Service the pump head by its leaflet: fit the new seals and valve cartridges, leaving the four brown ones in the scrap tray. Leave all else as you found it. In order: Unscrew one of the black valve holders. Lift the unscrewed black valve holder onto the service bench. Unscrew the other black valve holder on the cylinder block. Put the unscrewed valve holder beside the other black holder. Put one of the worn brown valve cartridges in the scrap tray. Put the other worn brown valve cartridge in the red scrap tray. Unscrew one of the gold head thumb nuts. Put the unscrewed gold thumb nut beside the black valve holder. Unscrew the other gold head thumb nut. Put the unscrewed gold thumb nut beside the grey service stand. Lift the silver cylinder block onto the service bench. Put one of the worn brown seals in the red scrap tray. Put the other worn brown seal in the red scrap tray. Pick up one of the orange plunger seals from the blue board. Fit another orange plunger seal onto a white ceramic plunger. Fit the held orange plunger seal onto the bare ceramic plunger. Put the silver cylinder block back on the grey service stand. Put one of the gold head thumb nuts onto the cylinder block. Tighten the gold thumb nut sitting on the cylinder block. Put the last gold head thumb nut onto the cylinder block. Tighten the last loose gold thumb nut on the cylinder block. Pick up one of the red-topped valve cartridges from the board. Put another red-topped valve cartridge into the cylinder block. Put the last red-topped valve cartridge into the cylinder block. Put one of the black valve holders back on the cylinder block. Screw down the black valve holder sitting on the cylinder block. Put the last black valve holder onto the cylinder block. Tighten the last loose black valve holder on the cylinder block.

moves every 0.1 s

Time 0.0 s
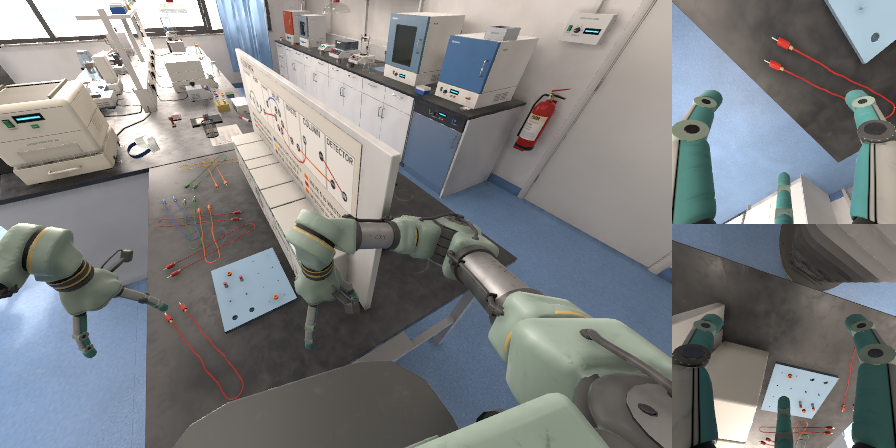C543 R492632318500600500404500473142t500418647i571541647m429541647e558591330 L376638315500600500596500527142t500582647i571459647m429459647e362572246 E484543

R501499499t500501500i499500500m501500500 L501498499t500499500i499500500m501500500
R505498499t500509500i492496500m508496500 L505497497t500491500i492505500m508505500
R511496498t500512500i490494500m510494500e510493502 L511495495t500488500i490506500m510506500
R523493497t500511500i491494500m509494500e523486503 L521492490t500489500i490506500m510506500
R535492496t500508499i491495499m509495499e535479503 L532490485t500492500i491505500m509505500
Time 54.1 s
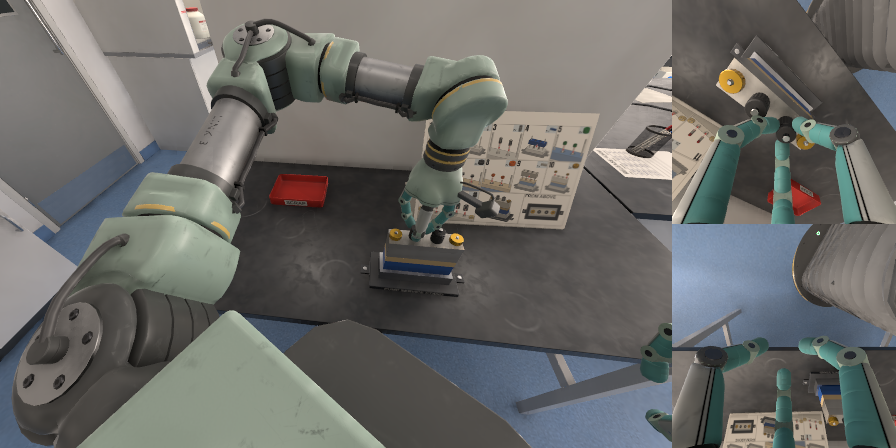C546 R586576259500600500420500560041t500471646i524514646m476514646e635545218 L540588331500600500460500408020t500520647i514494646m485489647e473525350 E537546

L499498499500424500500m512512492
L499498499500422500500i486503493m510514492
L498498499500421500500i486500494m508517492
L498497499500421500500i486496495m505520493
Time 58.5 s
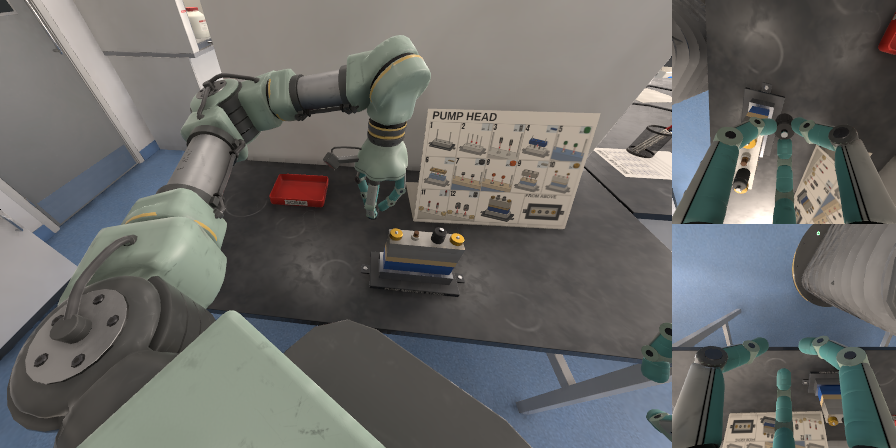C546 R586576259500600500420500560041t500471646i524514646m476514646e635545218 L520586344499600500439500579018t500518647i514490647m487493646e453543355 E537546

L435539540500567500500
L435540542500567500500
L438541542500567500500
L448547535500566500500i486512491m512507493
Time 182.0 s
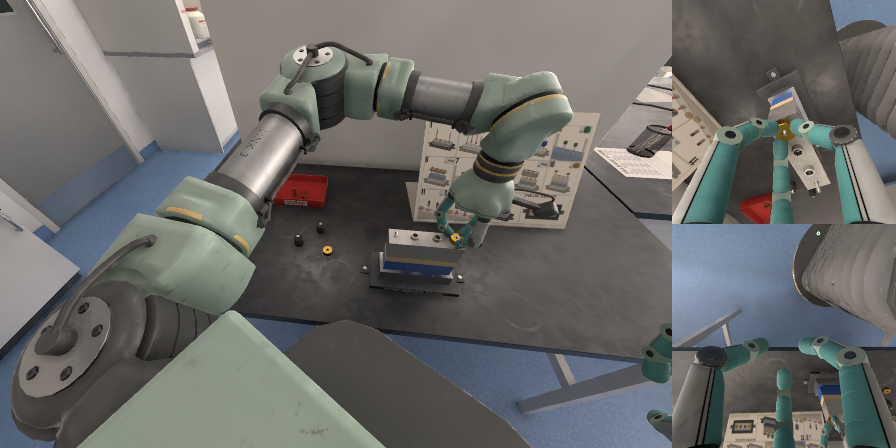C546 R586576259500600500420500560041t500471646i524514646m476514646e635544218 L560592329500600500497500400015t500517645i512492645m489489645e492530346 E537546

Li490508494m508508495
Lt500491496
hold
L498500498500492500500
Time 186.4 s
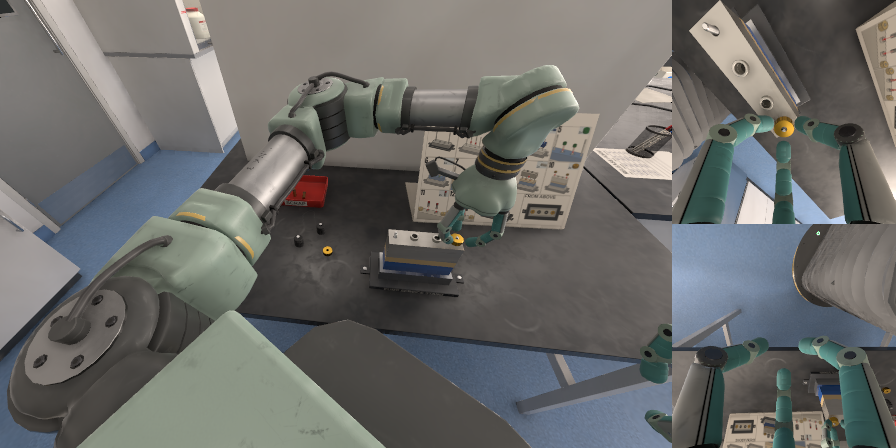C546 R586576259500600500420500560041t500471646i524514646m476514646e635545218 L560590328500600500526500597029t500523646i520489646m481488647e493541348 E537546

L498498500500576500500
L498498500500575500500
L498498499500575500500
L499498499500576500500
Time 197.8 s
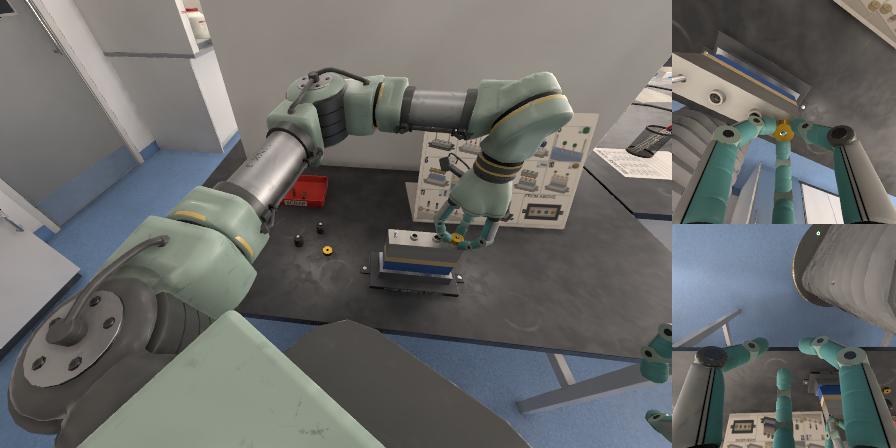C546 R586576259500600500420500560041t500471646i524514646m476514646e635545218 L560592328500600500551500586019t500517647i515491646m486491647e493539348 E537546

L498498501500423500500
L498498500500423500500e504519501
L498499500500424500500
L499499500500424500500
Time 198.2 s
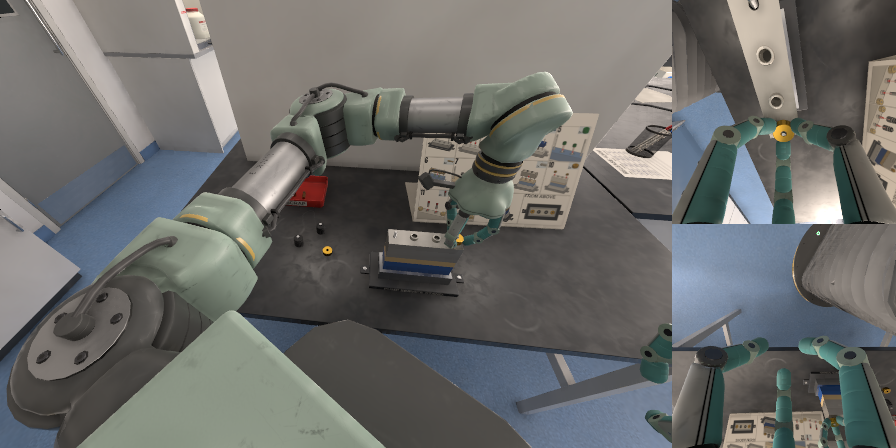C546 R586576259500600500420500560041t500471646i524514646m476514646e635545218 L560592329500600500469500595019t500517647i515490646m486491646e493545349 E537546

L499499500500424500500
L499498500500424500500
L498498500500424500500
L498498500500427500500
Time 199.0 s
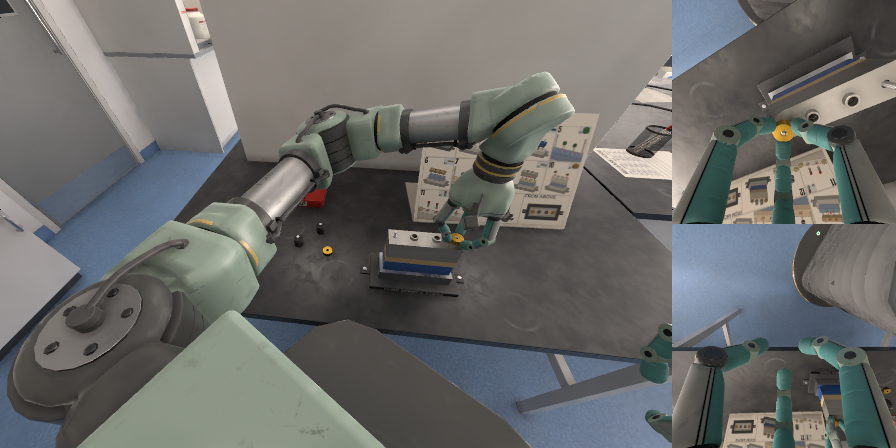C546 R586576259500600500420500560041t500471646i524514646m476514646e635545218 L560592329500600500400500505019t500517647i516491646m486491646e495553348 E537546

hold
Lt500491496i493506497m506508496
L498498500500501500500t500495498i497503498m504504498
L498498500500503500500t500500501i499500500m501500500
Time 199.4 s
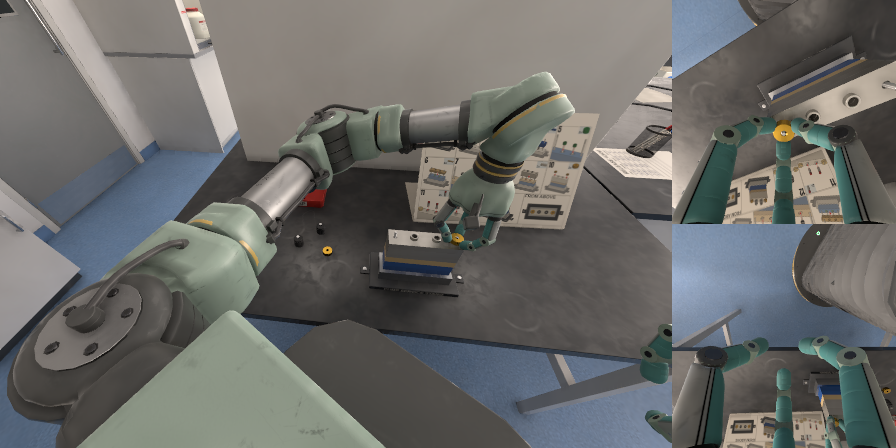C546 R586576259500600500420500560041t500471646i524514646m476514646e635545218 L560592329500600500400500505020t500518647i516491646m485491647e495553348 E537546

L498496500500510500500t500501500i501499500m499499500
L498494499500521500500t500503500i502499500m498499500
L499493500500537500500t500504499i504499499m497498499e499491500
L499492500500554500500m497499500
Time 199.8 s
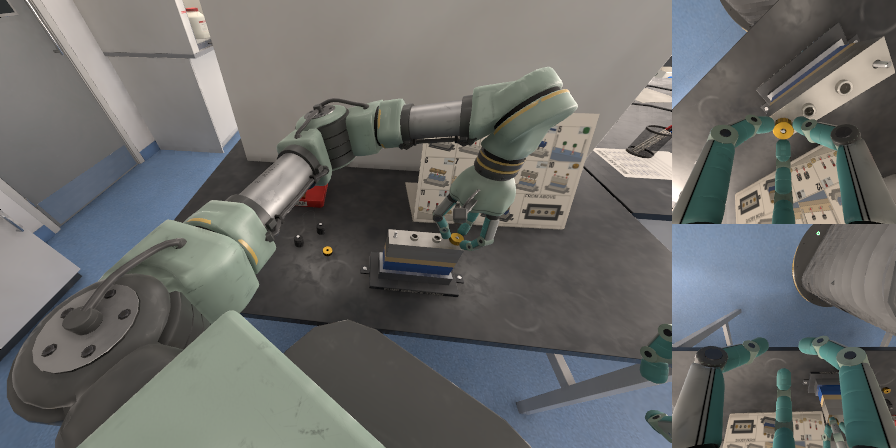C546 R586576259500600500420500560041t500471646i524514646m476514646e635545218 L560591329500600500405500531026t500521647i519489646m483489646e495551348 E537546

L499495500500567500500t500503500i502499500m497499500
L499496500500574500500
L499498499500576500500
L499498499500577500500m499500500
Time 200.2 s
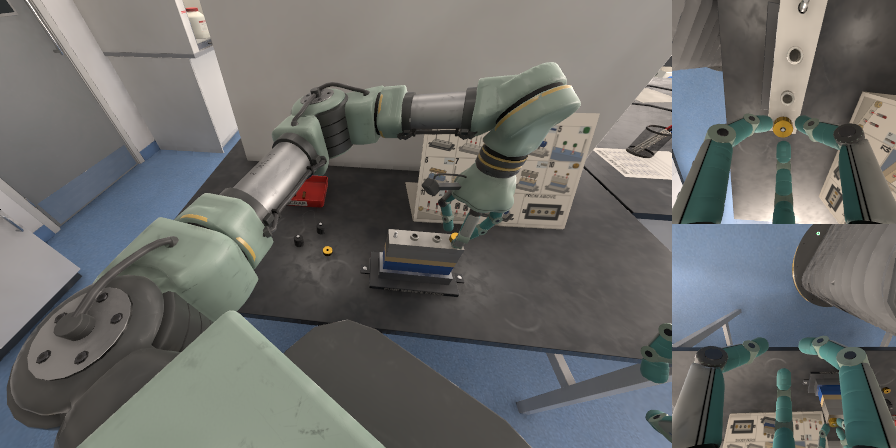C546 R586576259500600500420500560041t500471646i524514646m476514646e635545218 L560590329499600500456500590030t500523647i520488646m481488647e494545348 E537546

L498498499500578500500
L498499499500578500500
L498499499499578500500e498489499
L499499500499578500500
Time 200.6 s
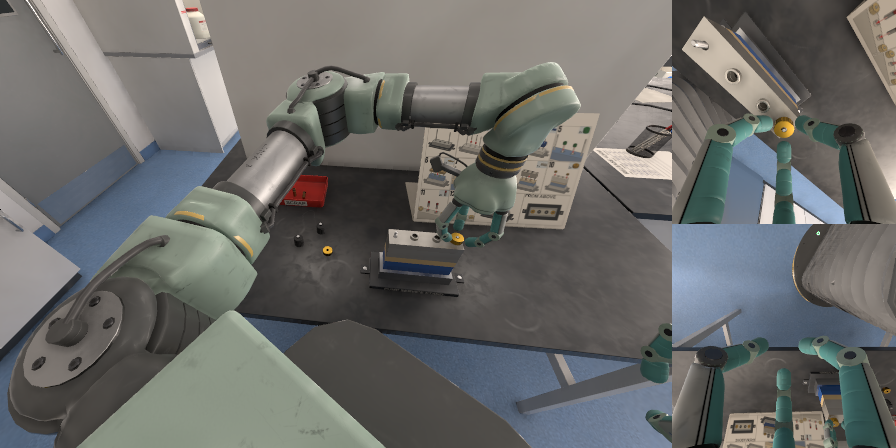C546 R586576259500600500420500560041t500471646i524514646m476514646e635545218 L560590328499600500541500591030t500523647i520488646m480489647e493539348 E537546

L499499500499578500500
L499499500500578499500
L498498499500577499500
L498498499500577499500
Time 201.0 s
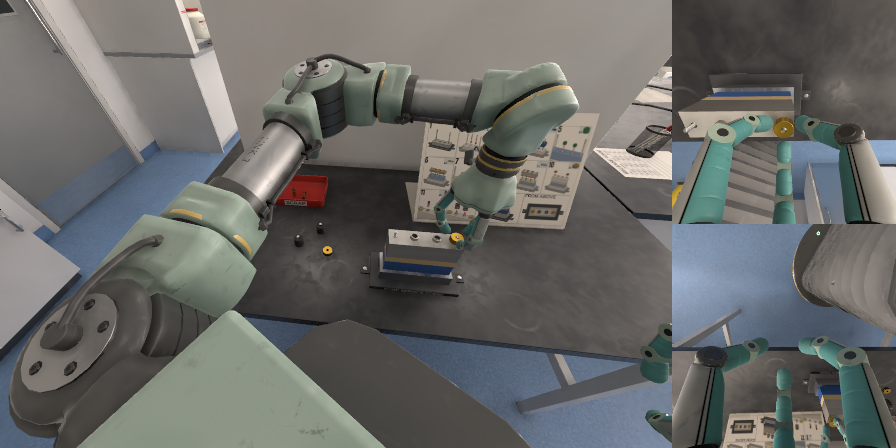C546 R586576259500600500420500560041t500471646i524514646m476514646e635545218 L560590328500600500596500529030t500523647i520488646m480489647e492535347 E537546

L498498500500578500500
L499499500500578500500
L499499500500578500500
L499499500500578500500
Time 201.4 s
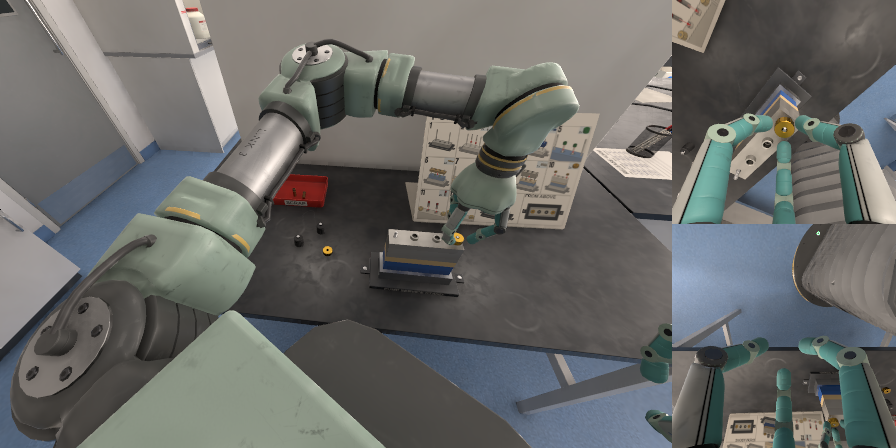C546 R586576259500600500420500560041t500471646i524514646m476514646e635545218 L560590329500600500584500446030t500523647i520488646m480489647e492530346 E537546

L498499500500578500500
L498499499500578500500e501495498
L498500499500578500500
L498502499500578500500
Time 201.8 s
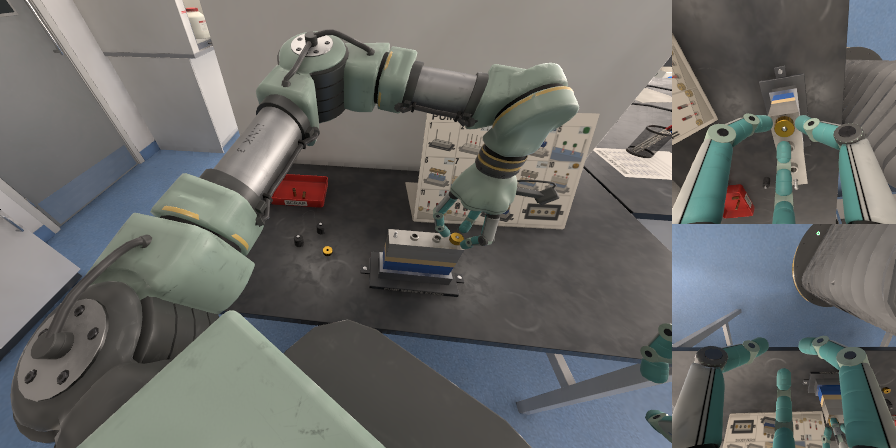C546 R586576259500600500420500560041t500471646i524514646m476514646e635545218 L560590329500600500513500401030t500523647i520488646m480489647e492527346 E537546

L499504499500578500500
L499505499499578500500
L499504499499565500500
L499502500500542500500
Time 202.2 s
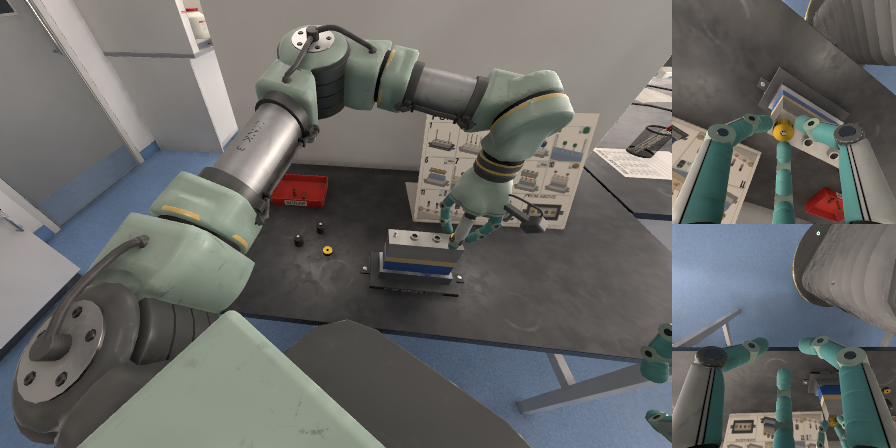C546 R586576259500600500420500560041t500471646i524514646m476514646e635545218 L560592328500600500438500422030t500523647i520488646m480489647e492525345 E537546

hold
hold
hold
hold
L498499499500498500500t500495500i497502500m504502500
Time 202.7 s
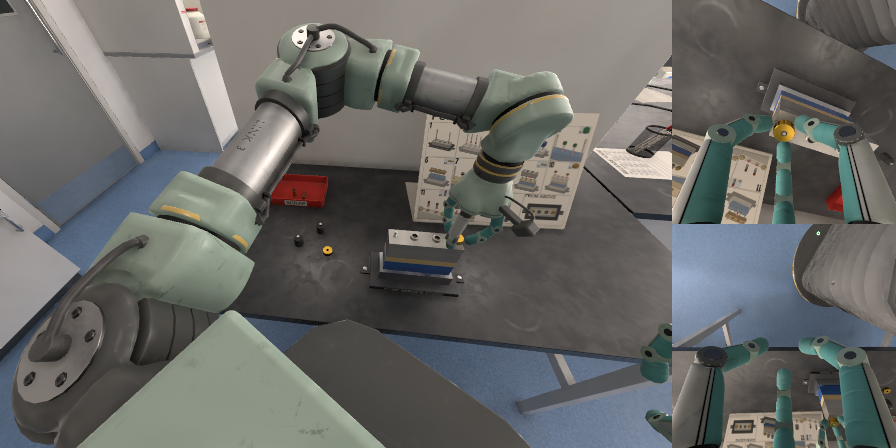C546 R586576259500600500420500560041t500471646i524514646m476514646e635545218 L560592329500600500429500429030t500523647i520488646m480489647e492525345 E537546

L498499499500496500500i496502500
L498498500500494500500t500494500i496502500m504503500
L499498500500492500500t500494500i496503500m504503500
L499499500500481500500t500499500i496503500m505503500
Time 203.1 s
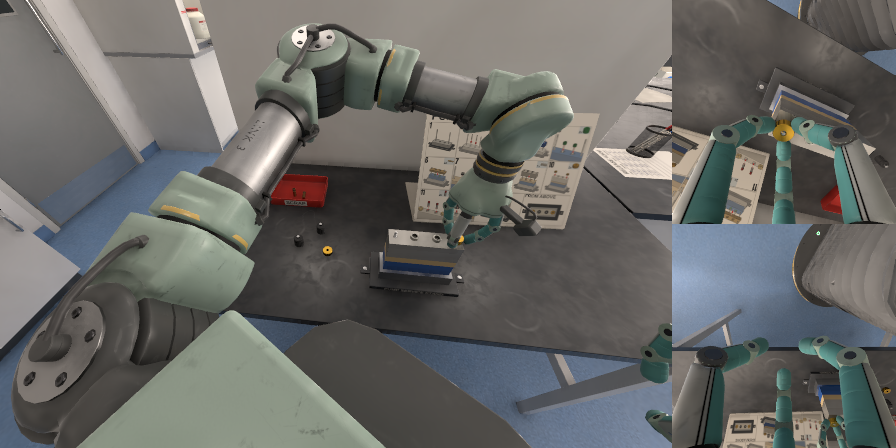C546 R586576259500600500420500560041t500471646i524514646m476514646e635545218 L560592329500600500433500425022t500518647i517490647m484491647e492525345 E537546

L499499500500468500500t500497498i497502498m503502498
L499500500500451499500t500494496i493503496m507504496
L499499500500438499500t500490495i489505494m510507494
L499498500500430499500
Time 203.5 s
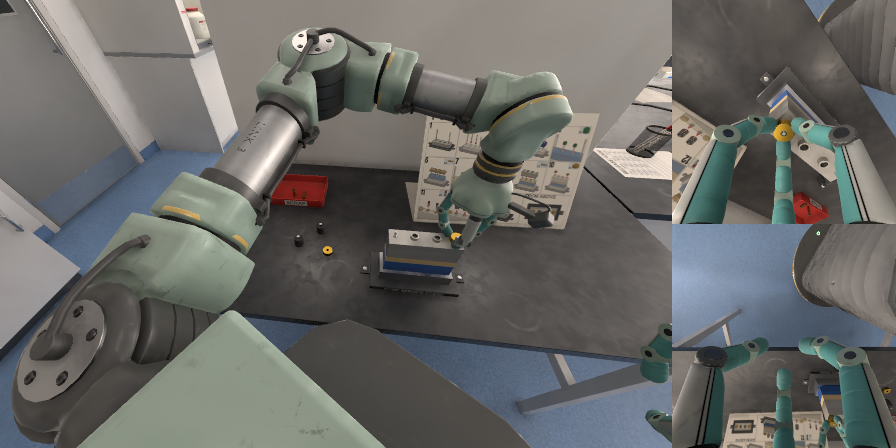C546 R586576259500600500420500560041t500471646i524514646m476514646e635545218 L560592329500600500473500404019t500518646i516491646m485491646e492526345 E537546

L500498500500426500500
L500498500500424500500e502513503
L500498500500423500500
L500498500500423500500
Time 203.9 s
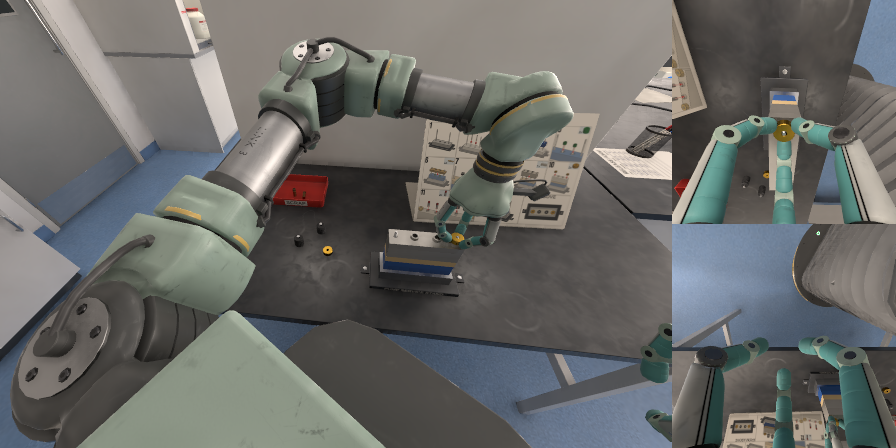C546 R586576259500600500420500560041t500471646i524514646m476514646e635545218 L560592329500600500553500415019t500518646i515491646m485492647e492530346 E537546

L499498500501423500500
L499498501501424500500
L499498501501424500500
L499499501500424499500
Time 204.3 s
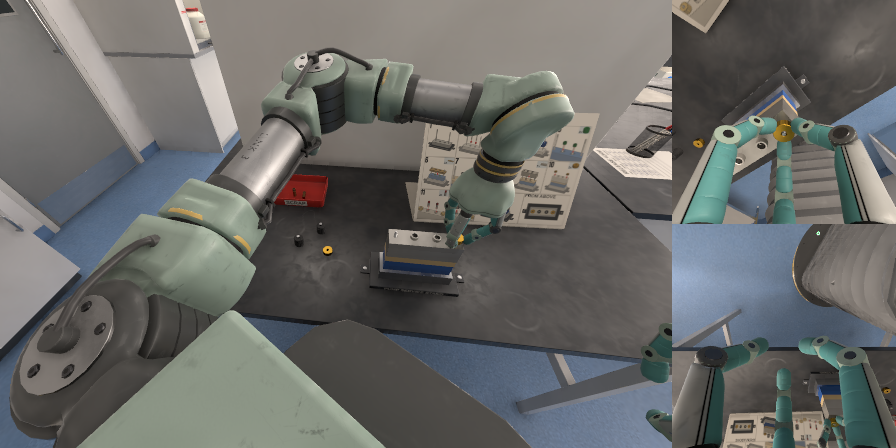C546 R586576259500600500420500560041t500471646i524514646m476514646e635545218 L560592328500600500599500483019t500517646i515491646m485491647e492533347 E537546

L499498501500423499500e502516503
L499498501501423500500
L499498500500423500500
L499499500500423500500m511507494
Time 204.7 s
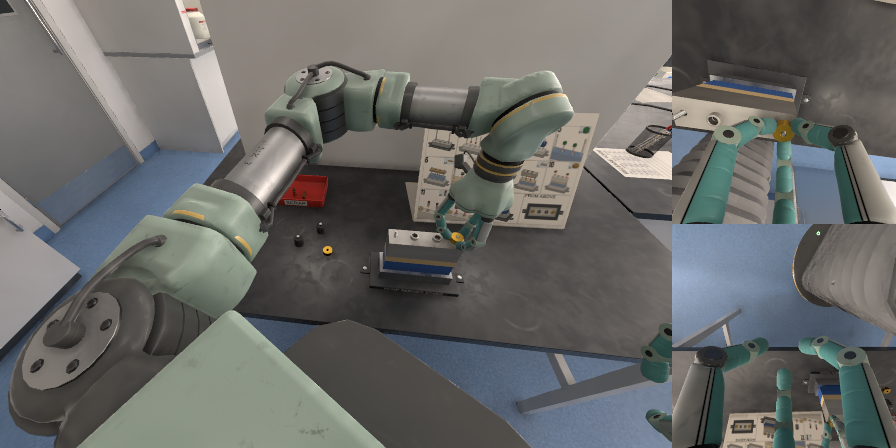C546 R586576259500600500420500560041t500471646i524514646m476514646e635545218 L560592328500600500578500563019t500517646i515491646m485491647e493537348 E537546

L499499500500424500500
L498498500500424500500
L498498500500424500500e504518501
L498498500500424500500
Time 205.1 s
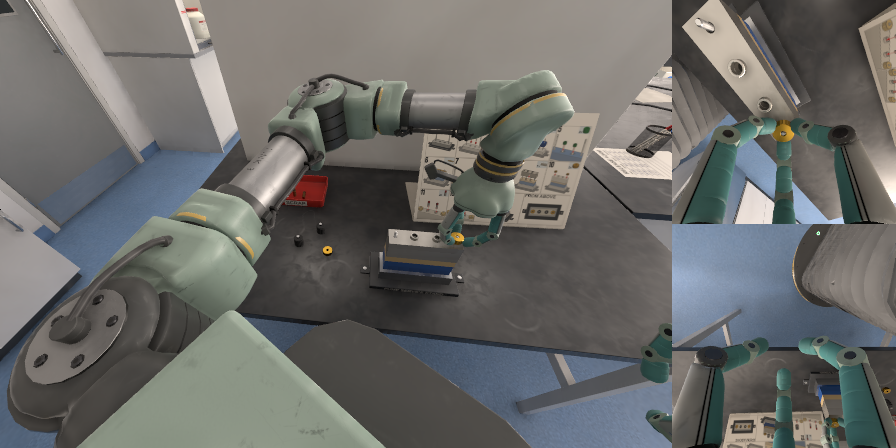C546 R586576259500600500420500560041t500471646i524514646m476514646e635545218 L560592329500600500504500600019t500517646i516491646m485491646e493542349 E537546

L498499500500424500500
L499499499500423500500
L499499499500423500500
L499499499500424500500e507519498
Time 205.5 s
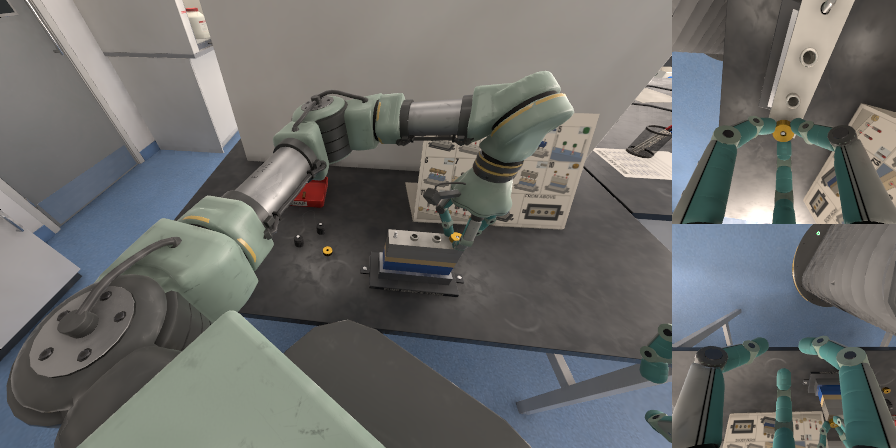C546 R586576259500600500420500560041t500471646i524514646m476514646e635545218 L560592329500600500435500576019t500517646i516490646m485492646e494548349 E537546

L498498499500428500500
L498497499500447500500
hold
L499495499
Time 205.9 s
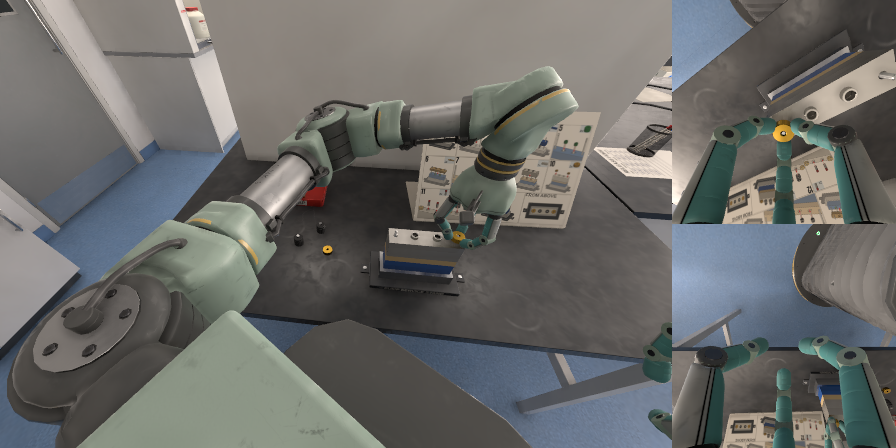C546 R586575259500600500420500560041t500471646i524514646m476514646e635544218 L560591328500600500401500511019t500517646i516491646m485492646e495551348 E537546

L499493499
L499491500
L499490500
L499489499
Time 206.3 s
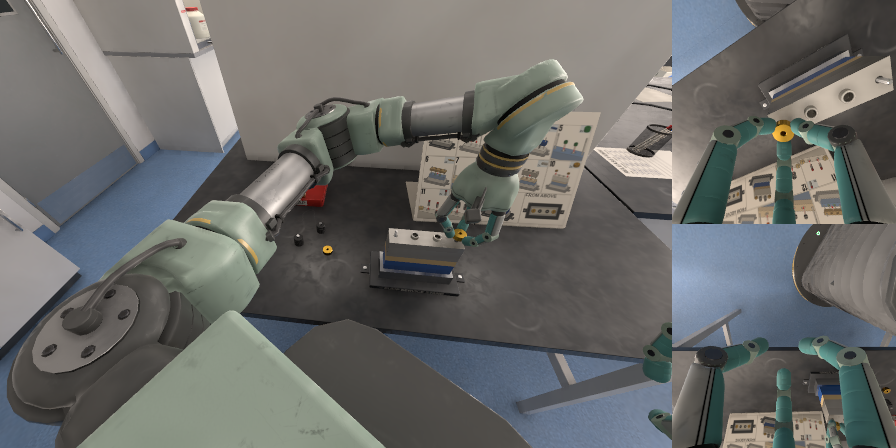C546 R586575259500600500420500560041t500471646i524514646m476514646e635544218 L560589329500600500400500508019t500517646i516491646m485492646e496550348 E537546

L499489499
L499492499500500500500i491507495m511506494
L499495500
hold
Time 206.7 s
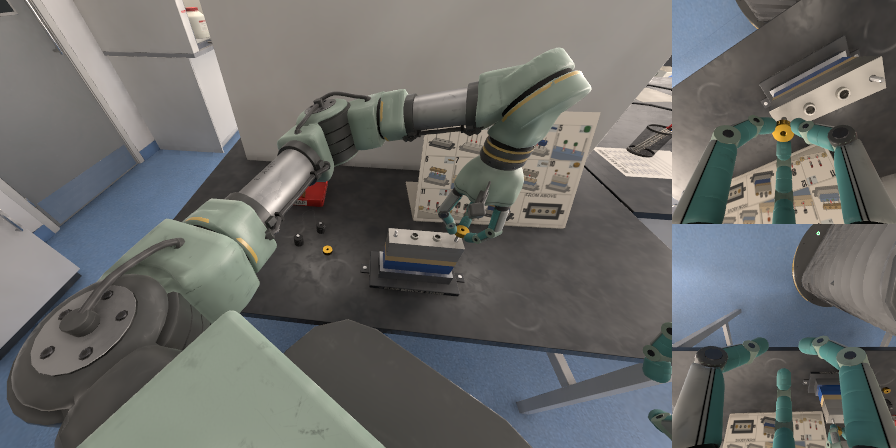C546 R586575259500600500420500560041t500471646i524514646m476514646e635544218 L560586328500600500400500508019t500517646i516491646m485491646e496548348 E537546

hold
hold
L499490500500501500500
L501484499500503500500
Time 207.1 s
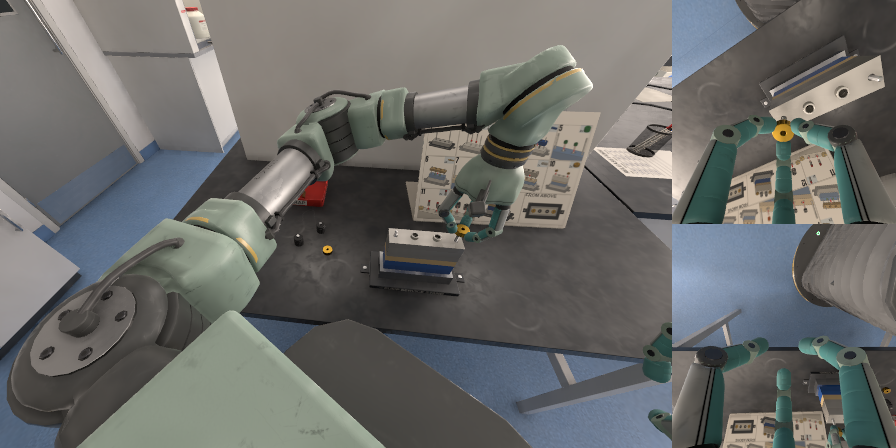C546 R586575259500600500420500560041t500471646i524514646m476514646e635544218 L560585329500600500400500509019t500517646i516491646m486491646e496548348 E537546

L514485495500507500500
L530494490500510500500
L547507485500513500500
L557519483500515500500i489506495m509507495
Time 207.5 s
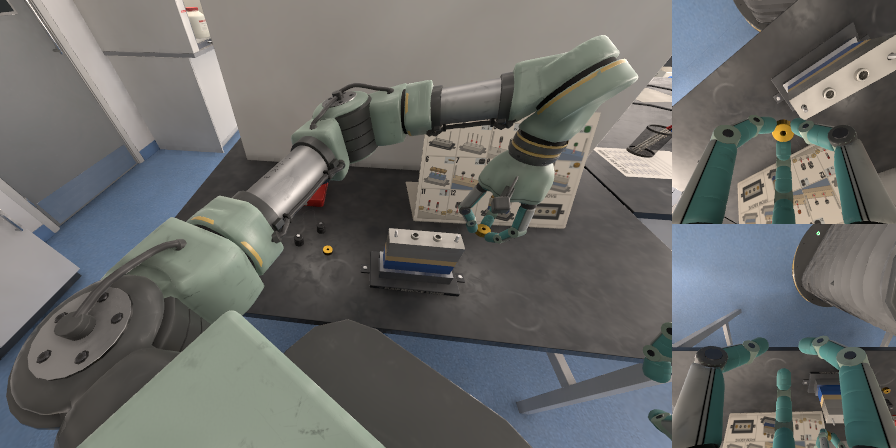C546 R586575259500600500420500560041t500471646i524514646m476514646e635544218 L571584326499600499402499520019t500517646i516491646m486491646e503544344 E537546

L556533482500517499500
L548545484500518499500
Re500500500 L531555489500517499500e527538480
L517560494501516499500e515543488
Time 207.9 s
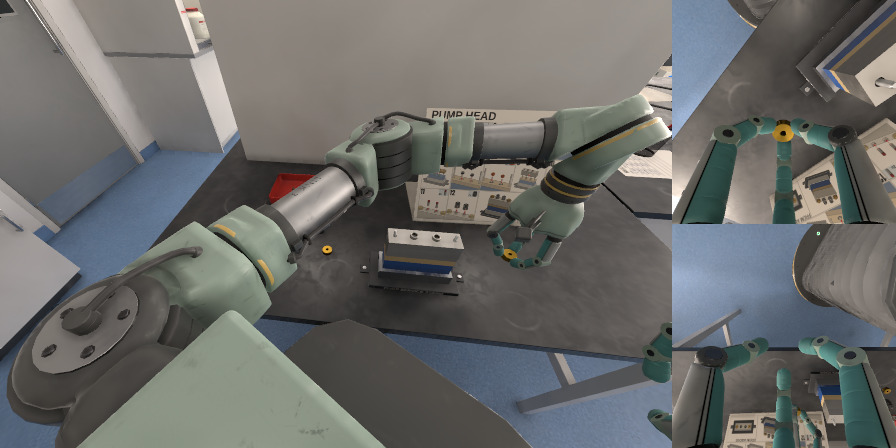C546 R586576259500600500420500560041t500471646i524514646m476514646e634544218 L585599321499600499408499538019t500517646i516491646m485492646e517551335 E537546

L505562497501515499500
L500559498500513499500
L498551498500511499500
L499542498500508499500
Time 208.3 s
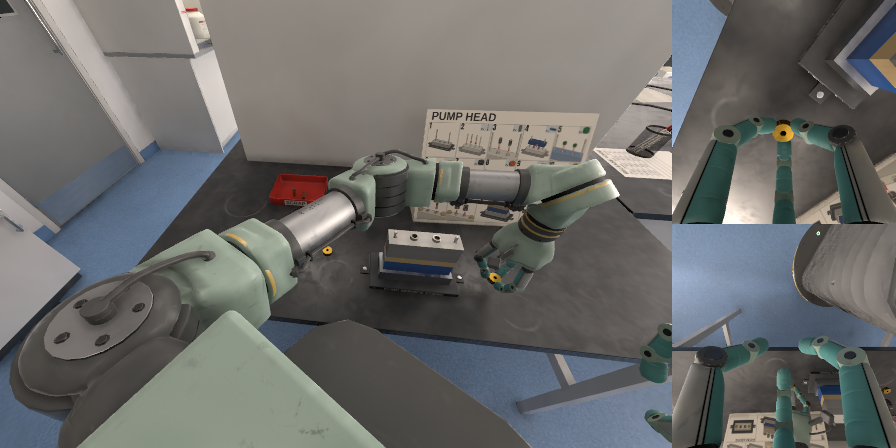C546 R586576259500600500420500560041t500471646i524514646m476514646e634545218 L586618321499600500414500551019t500517646i516491646m485492646e517565334 E537546

L499531499
L499522499500503500500
hold
L499505499
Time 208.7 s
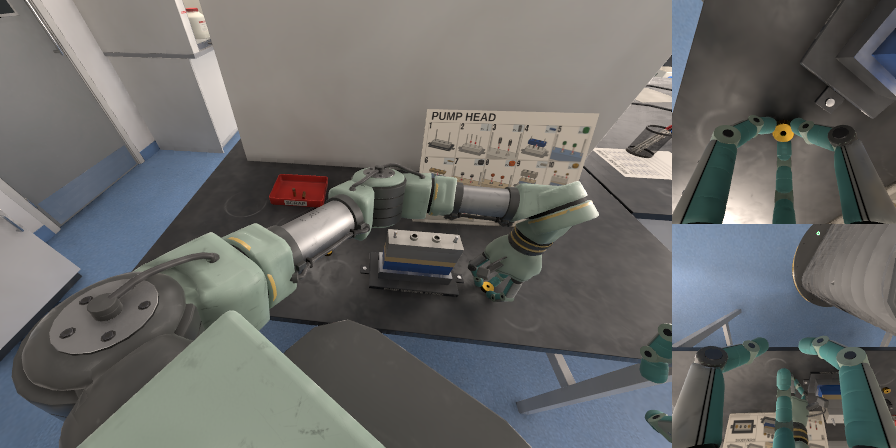C546 R586576259500600500420500560041t500471646i524514646m476514646e634545218 L586625320499600499416500554019t500517646i516491646m485492646e517570333 E537546

hold
hold
Lt500494497i492504496m507504496
Lt500498499i497502499m503501499
Lt500501500i501500500m499500500
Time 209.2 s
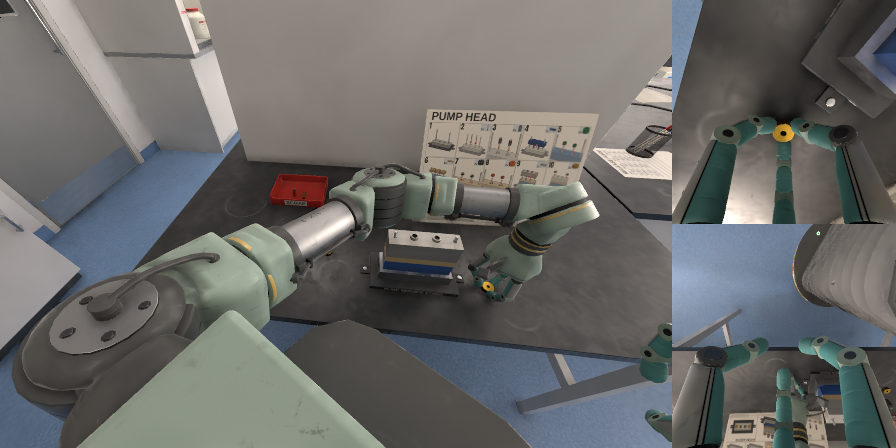C546 R586576259500600500420500560041t500471646i524514646m476514646e635545218 L587625320499600500416500554020t500518646i516491646m485491646e517570333 E537546

L498500500t500502500i502499500m498499500
Lt500503500i503498500m497498500
Lt500504500i504497500m496498500
Lt500514500i512493500m488493500
Lt500526500i522487500m478487500
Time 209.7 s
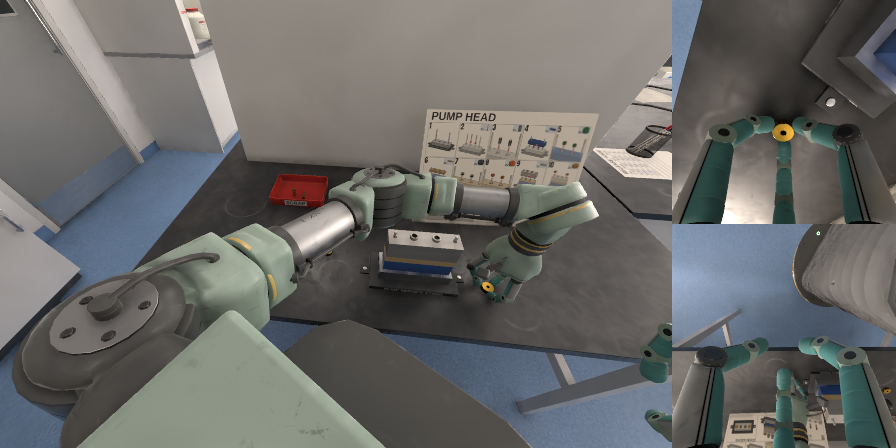C546 R586576259500600500420500560041t500471646i524514646m476514646e635545218 L587626321499600500416500554029t500522646i520489646m481489646e517570333 E537546

Lt500536499i531482499m469482499
Lt500542496i537478496m462478496
Lt500529498i539477493m461477493
Lt500526499i517490499m483490499
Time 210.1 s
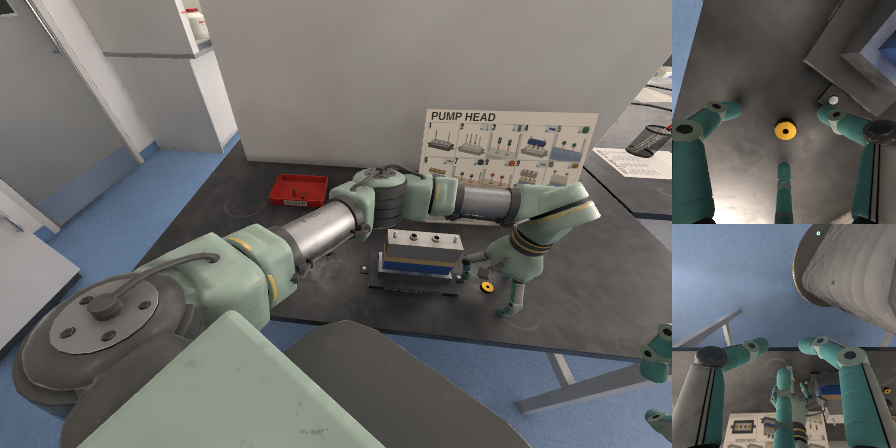C546 R586576259500600500420500560041t500471646i524514646m476514646e634545218 L587625320500600500416500555107t500551644i558466644m443467644e517570333 E537546

Lt500525499i499501502m500500502
Lt500526499i489506505m510506505
Lt500527498
Lt500529497i495503502
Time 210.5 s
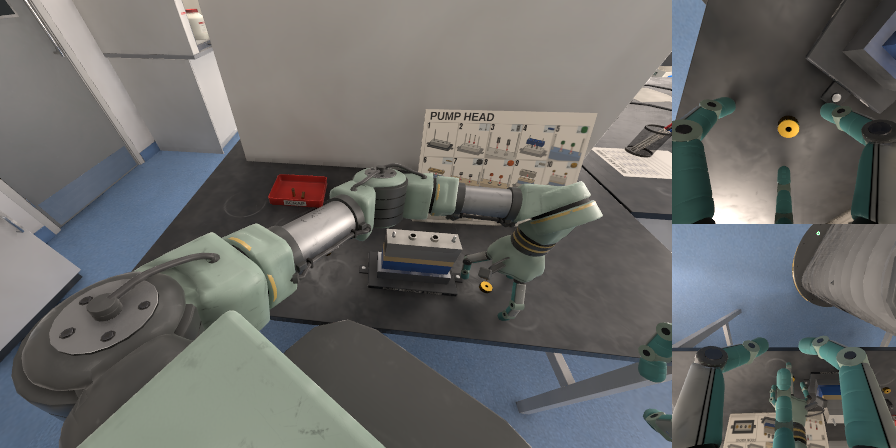C546 R585576259500600500420500560041t500471646i524514646m476514646e634545219 L587625320500600500417500555110t500554646i558466646m442466646e517570333 E537546

L493501503t500531496
L492495504t500532495i499501500
L491485504500501500500t500534494
L491471504500506501500t500534493
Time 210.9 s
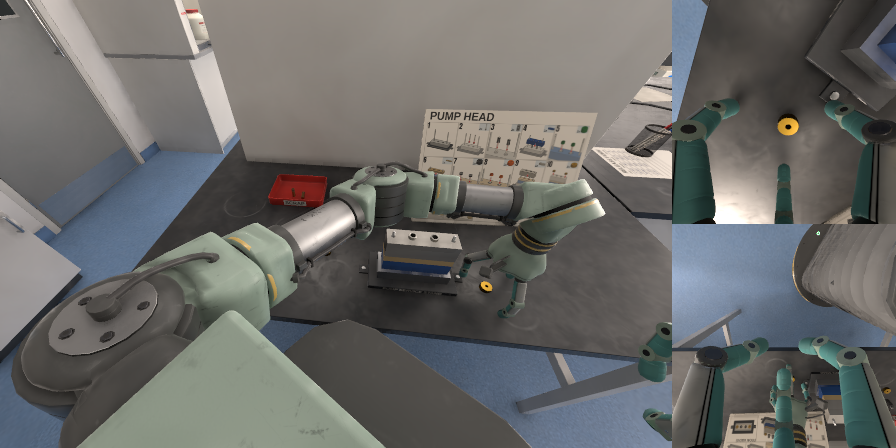C546 R585576259500600500420500560041t500471646i524514646m476514646e633545219 L587624320500600500417500555109t500559647i555468647m445468647e516569333 E537546

L495456501500514500500t500506498
L498441499500521500500t500485504
L497432498500527500500t500479505
L485429501500532500500t500484503
